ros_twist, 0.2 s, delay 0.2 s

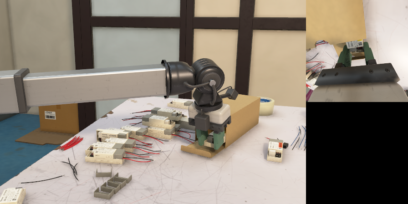R 1001 -358 35, 20 10 -97, 43 -90 0, 34. Camera 458 -1039 368, 46 85 -26, 88 -48 0

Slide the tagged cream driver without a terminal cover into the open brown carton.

twist: {linear: {x: 0.049, y: -0.004, z: -0.008}, angular: {x: 0.01, y: 0.00, z: 0.18}}
gripper: {position: 0.020}
